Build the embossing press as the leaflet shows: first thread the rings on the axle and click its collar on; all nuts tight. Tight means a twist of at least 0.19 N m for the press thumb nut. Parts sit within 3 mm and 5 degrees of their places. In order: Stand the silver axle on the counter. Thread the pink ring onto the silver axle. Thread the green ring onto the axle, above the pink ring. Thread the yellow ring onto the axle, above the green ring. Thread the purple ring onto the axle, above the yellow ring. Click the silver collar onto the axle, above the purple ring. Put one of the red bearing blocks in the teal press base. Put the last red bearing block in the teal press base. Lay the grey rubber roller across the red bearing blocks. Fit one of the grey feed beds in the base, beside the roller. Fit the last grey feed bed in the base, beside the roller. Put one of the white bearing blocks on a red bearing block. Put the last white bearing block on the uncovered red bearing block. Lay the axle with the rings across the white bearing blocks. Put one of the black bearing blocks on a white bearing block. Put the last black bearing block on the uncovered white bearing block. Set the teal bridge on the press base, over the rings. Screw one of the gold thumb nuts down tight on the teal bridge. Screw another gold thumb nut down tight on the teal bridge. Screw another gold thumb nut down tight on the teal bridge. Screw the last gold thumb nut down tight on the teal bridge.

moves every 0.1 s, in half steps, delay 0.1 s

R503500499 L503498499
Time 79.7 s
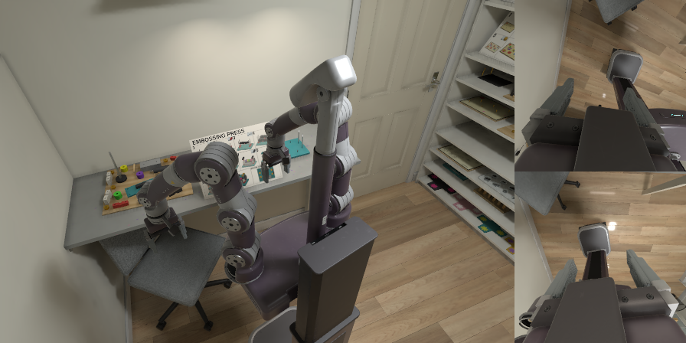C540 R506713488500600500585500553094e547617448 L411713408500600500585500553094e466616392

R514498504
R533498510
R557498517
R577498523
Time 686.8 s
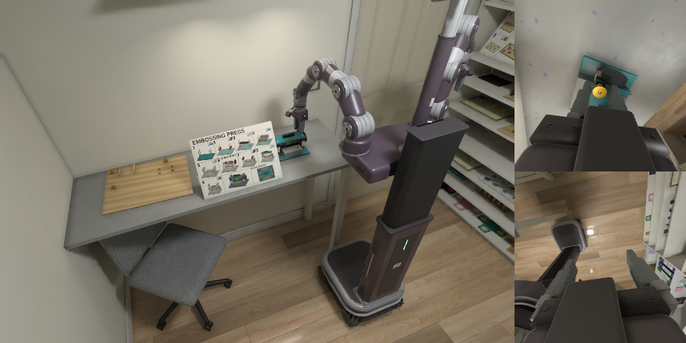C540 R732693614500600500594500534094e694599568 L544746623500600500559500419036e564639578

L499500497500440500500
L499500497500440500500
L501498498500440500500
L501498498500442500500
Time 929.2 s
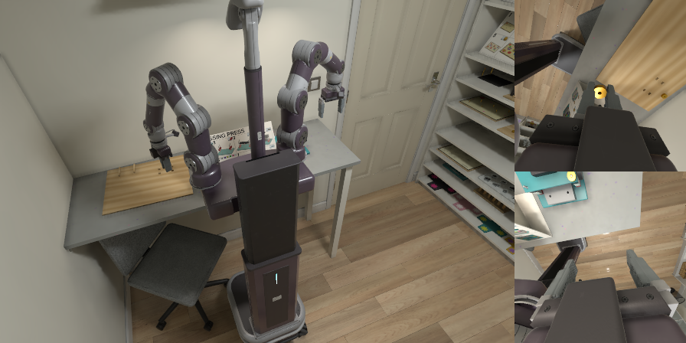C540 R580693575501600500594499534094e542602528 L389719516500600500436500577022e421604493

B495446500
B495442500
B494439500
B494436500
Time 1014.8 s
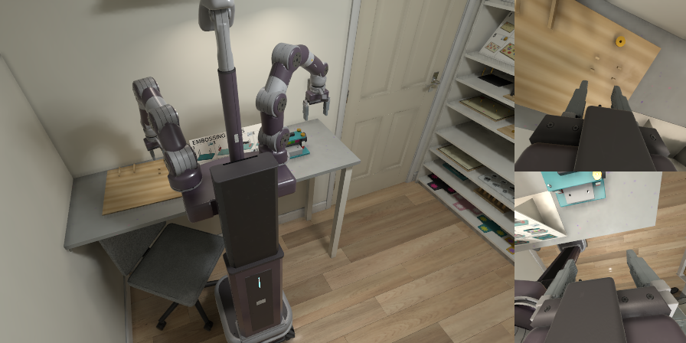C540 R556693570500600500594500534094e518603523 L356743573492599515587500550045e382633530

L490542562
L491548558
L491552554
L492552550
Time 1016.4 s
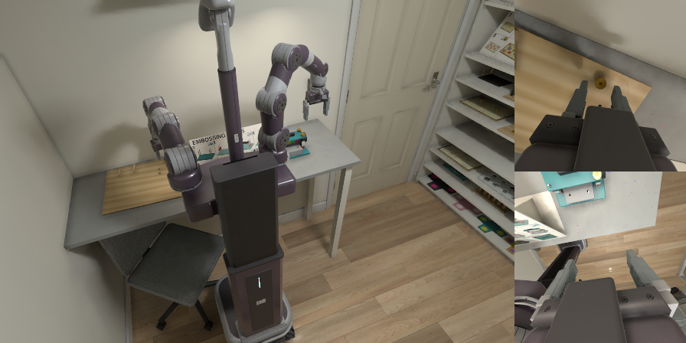C540 R557693570500600500594500534094e518603523 L352762594493599514587500549045e380657542

L500508500494502498500
L500506500494502498500
L501508498495502496500
L498508499495502496500
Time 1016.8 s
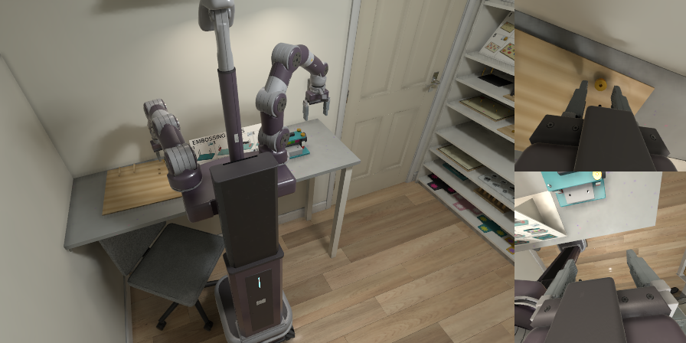C540 R556693570500600500594500534094e518603523 L352764594495599509588500548045e379661543

L498508499495500496500
L501508498494500498500
L501508498496502499500
L500508500497502497500
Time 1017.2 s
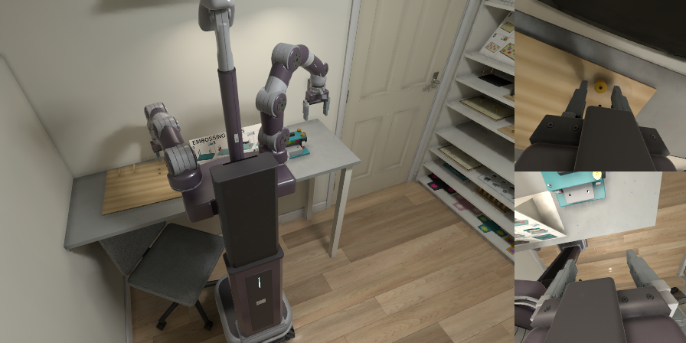C540 R556693570500600500594500534094e518603523 L352766594497600505588500547045e379666544

L500508500495500496500
L500508500495500496500
L501506498494502498500
L499504497
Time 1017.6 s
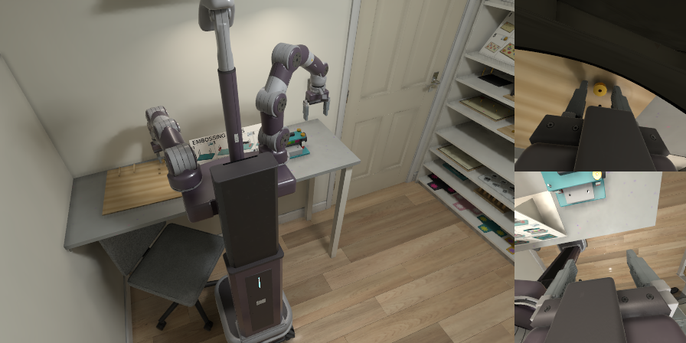C540 R557693570500600500594500534094e518603523 L352768595500600501589499546045e378671544

hold
hold
hold
L501498498501500498460
L501498498501500498460
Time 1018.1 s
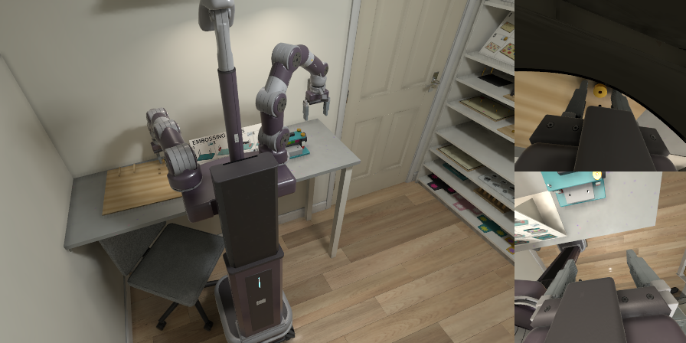C540 R557693570500600500594500534094e518603523 L352769595500600500589500546045e378672544

L501498498500500500460
L499498497500500500490
L499498497500500500490
L501498496500500500490
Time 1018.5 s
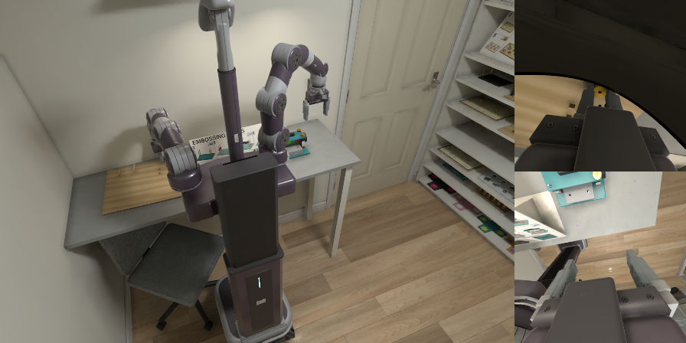C540 R556693570500600500594500534094e518603523 L352769595501600500589499546024e378672544

hold
L501498498
hold
hold
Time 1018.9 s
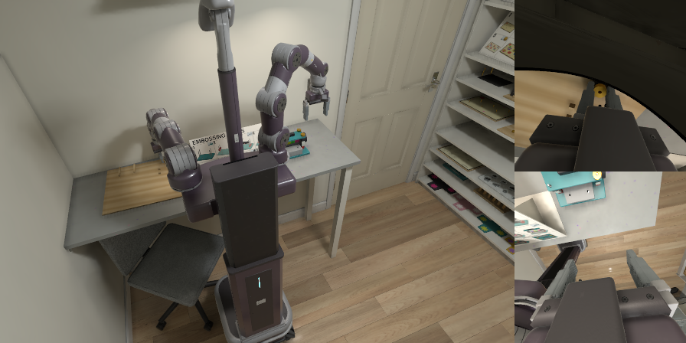C540 R557693570500600500594500534094e518603523 L352769595501600500589499546024e378672544

hold
L499492497
L499486497
L499480497
L501474498
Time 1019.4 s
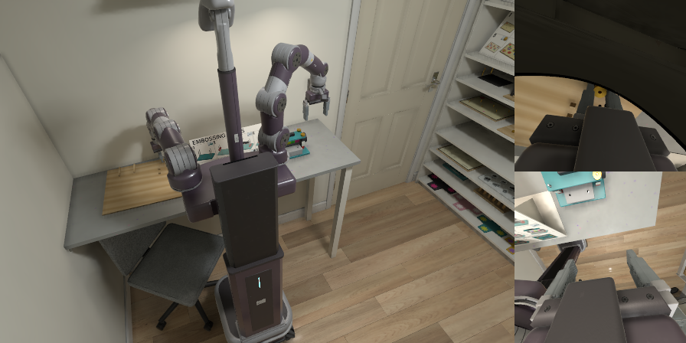C540 R556693570501600500594500534094e518603523 L352767595501600500589499546024e378670544

L501464498
L502462494
L501464484500496500500
L502468467500490500500
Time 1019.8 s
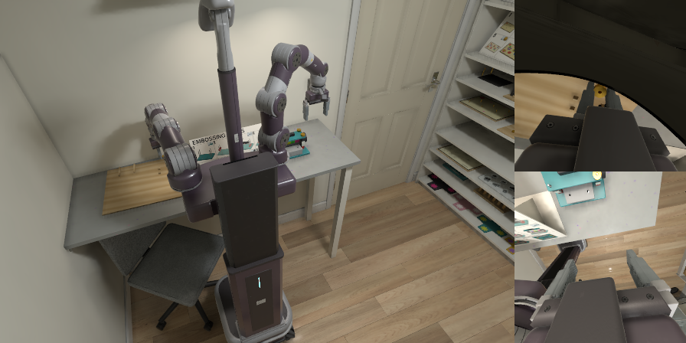C540 R557693570501600500594500534094e518603523 L352760594501600500589499546024e379662543

L504462451500484500500
L506456439500480500500
L505454432498480499500
L508456431498478499500
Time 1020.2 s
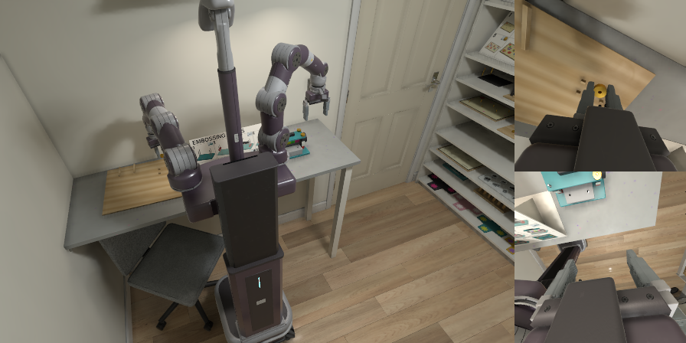C540 R556693570501600500594500534094e518603523 L353752583500600501582499557024e379646537

L508462437498474499500
L507470446498472499500
L508474450498470499500
L510476451498468499500
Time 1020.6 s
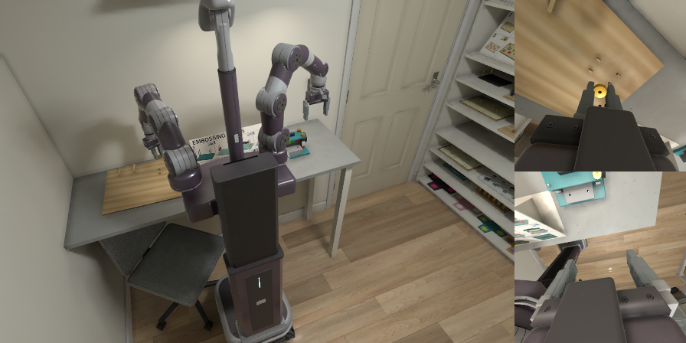C540 R557693570500600500594500534094e518603523 L354744571500600501569500572024e380634530

L511478449498468499500
L509478448498468499500
L508478450498468499500
L508478450500468500500
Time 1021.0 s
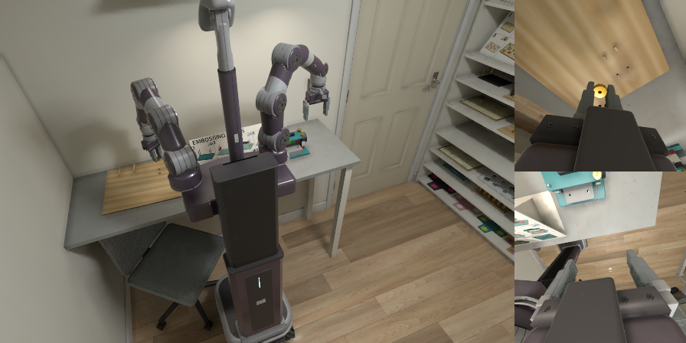C540 R557693570501600500594500534094e518603523 L356740560500600500550500587024e381627523

L508478450500470500500
L510478451501470498500
L510480451499468497500
L508480450498468499500
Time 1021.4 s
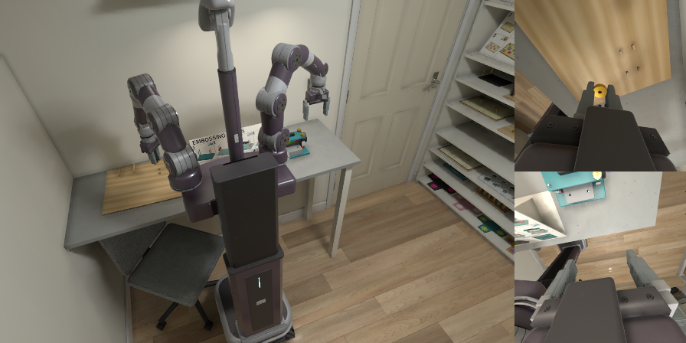C540 R556693570501600500594500534094e518603523 L358735549500600501527499596024e383620516

L507478452498470499500
L509478453500468500500
L510478451500468500500
L508478450498470499500
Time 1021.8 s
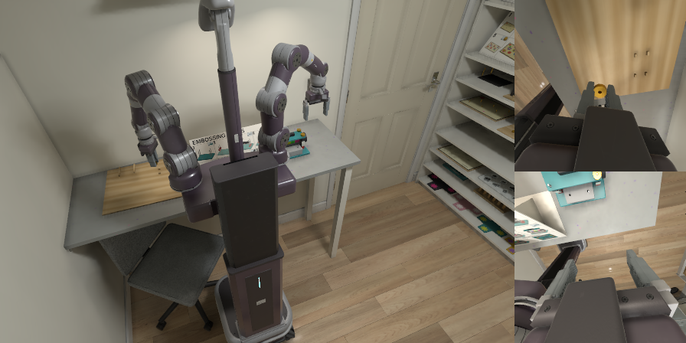C540 R556693570501600500594500534094e518603523 L360731539500600501503499600024e385614509

L508478450498470499500
L508480450498468499500
L510480451500468500500
L509478453500468500500
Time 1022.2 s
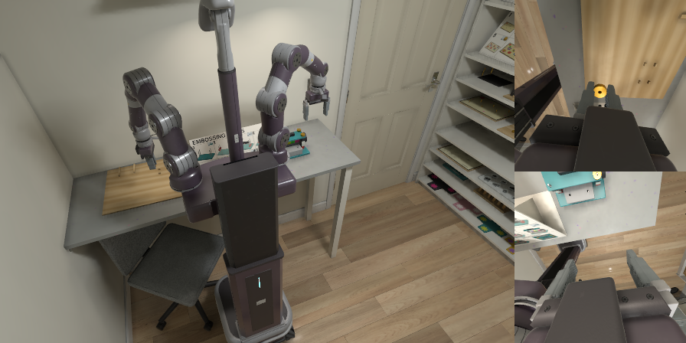C540 R556693570501600500594500534094e518603523 L362726528500600501479499598024e389609501

L509478453498468499500
L507478452498470499500
L507478452500470500500
L507480454500470500500
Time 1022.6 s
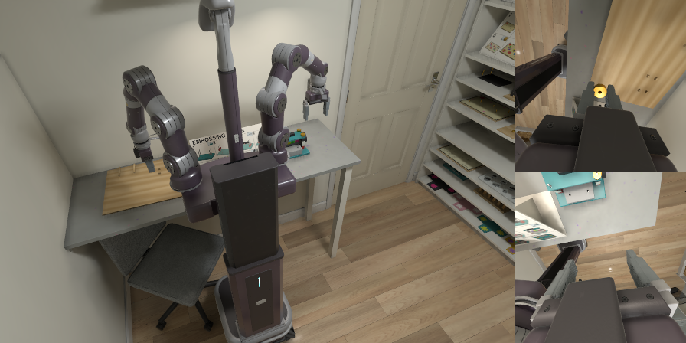C540 R557693570500600500594500534094e518603523 L364722518500600501456499590024e393605493

L503486465498478499500
L501490479498486499500
L501496490
hold
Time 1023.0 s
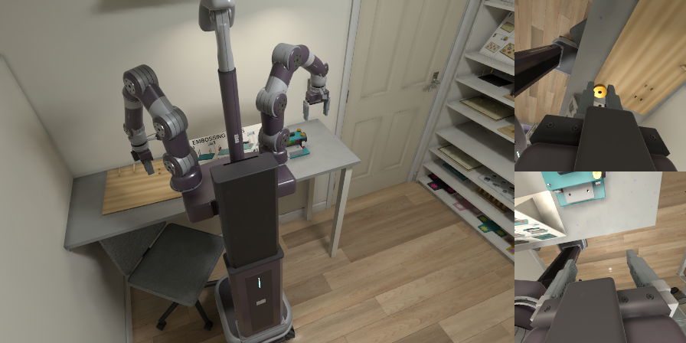C540 R557693570500600500594500534094e518603523 L365719511500600501443500582024e396603489

hold
L498498499
hold
B500497500
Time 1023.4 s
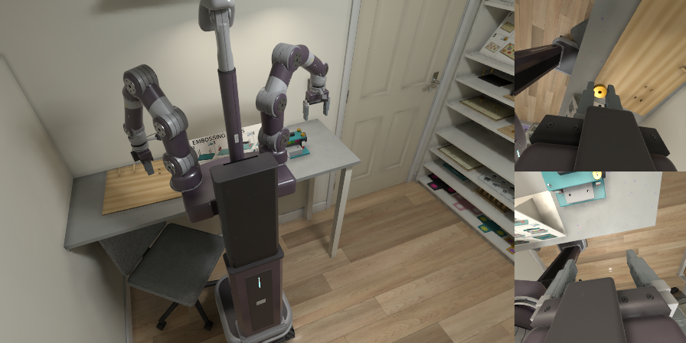C540 R557693570500600500594500534094e518603523 L365719511500600500443500582024e396603489

B499492500
B498485500
B498479500
B498474500
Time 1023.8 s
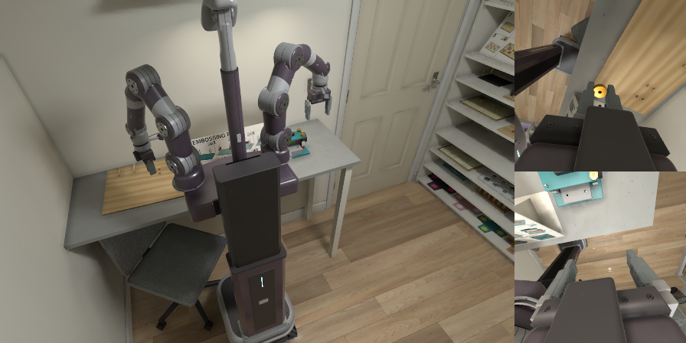C540 R562693571501600500594499534094e524603524 L370719512500600500443500582024e401603491

B497468500
B496462500
B495458500
B495453500
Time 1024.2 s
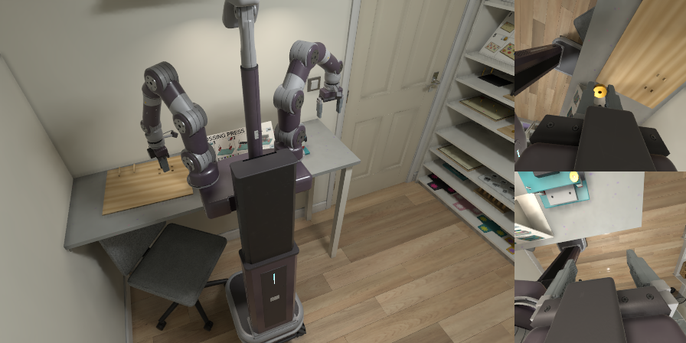C540 R578693575501600500594499534094e540603528 L386719517500600500443500582024e417603494

B495449500
B495445500
B494441499
B493437499
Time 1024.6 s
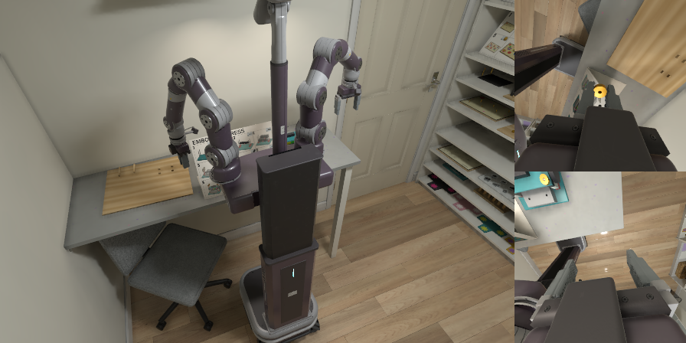C540 R601693581501600500594499534094e563603534 L410719523500600500443500582024e441603500

B493435500
B493433500
B493432500
B493430500
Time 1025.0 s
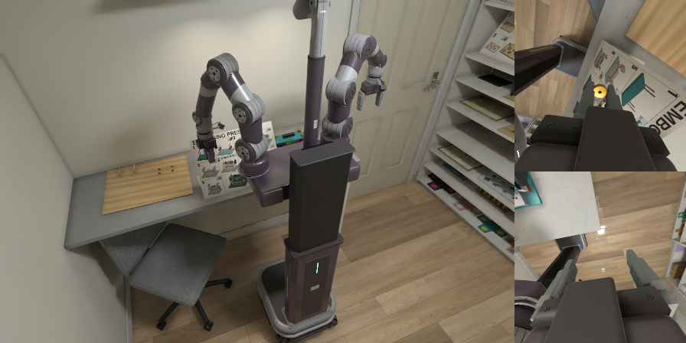C540 R631693588501600500594499534094e592603541 L439719530500600500443500582024e470603507

B493430500
B493429500
B493429500
B493431500
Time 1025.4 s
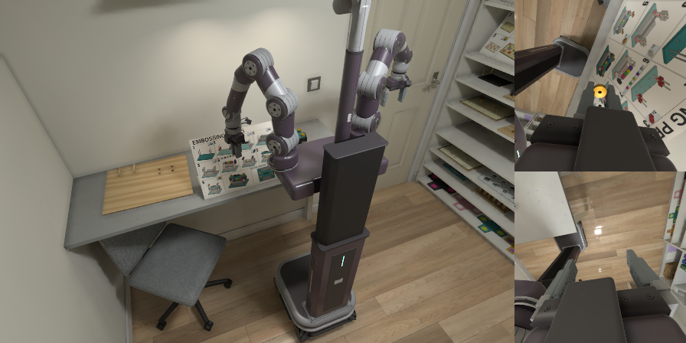C540 R661693596500600500594499534094e623603548 L470719537500600500443500582024e500603515

B493433500
B493434500
B494436500
B494439499
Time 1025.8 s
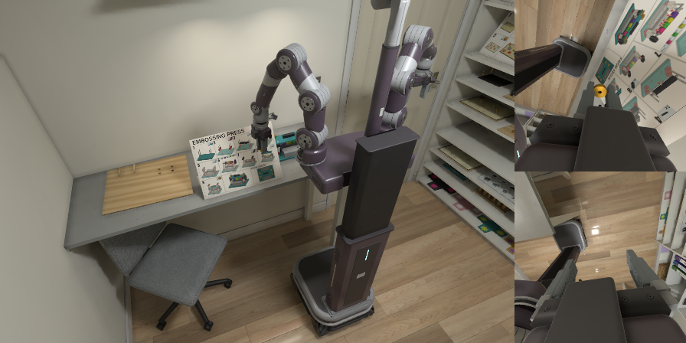C540 R690693602500600500594500534094e651603556 L498719544500600500443500582024e529603522

B494443499
B495447500
B495451500
B495455500
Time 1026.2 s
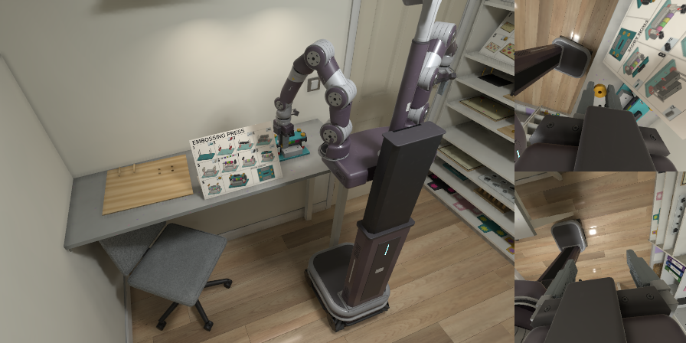C540 R714693608500600500594500534094e674603561 L522719550500600500444500583024e552603528

B496460500
B497465500
B497471500
B497477500
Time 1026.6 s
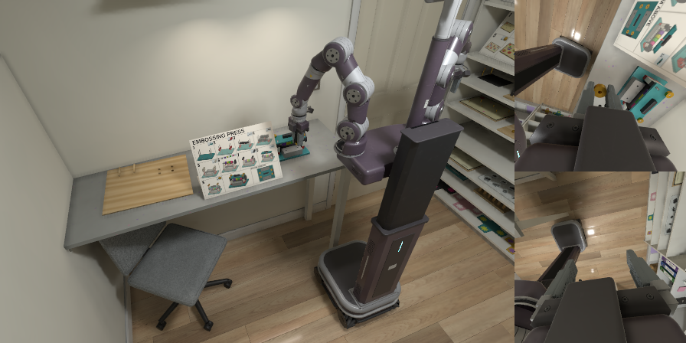C540 R729693612500600500594500534094e690603565 L538719554500600500444500583024e567603532

B498483500
B499489500
B500494500
hold
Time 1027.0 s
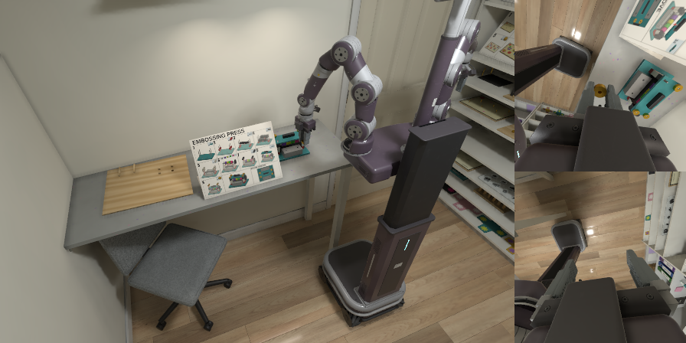C540 R734693613500600500594500534094e695602566 L543719555500600500443500582024e572603533

hold
hold
hold
hold
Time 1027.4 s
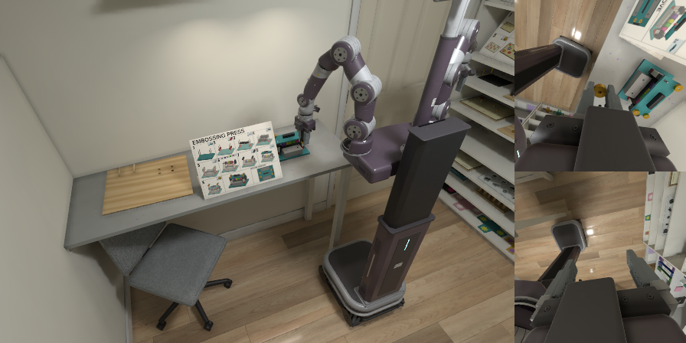C540 R734693613501600500594499534094e695603566 L542719555500600500444500583024e573603533

L499500510500492500500
L494504525500484500500
L489506539500478500500
L489506547502474501500
